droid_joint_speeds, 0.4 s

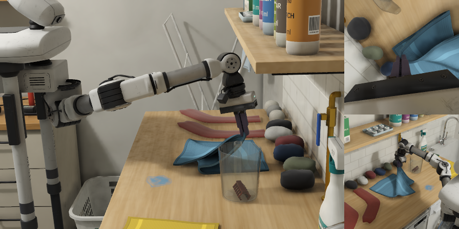R joints 53 108 -86 64 -82 90 -60, 869 -217 128, 21 -7 -97, -93 28 -22, 3. Torso joints 568. Camera 747 -1779 628, -6 96 -27, 100 6 -4

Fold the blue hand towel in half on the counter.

[-0.40, -0.14, -0.15, -0.64, -0.05, 0.05, -0.26, 1.00, 0.000]
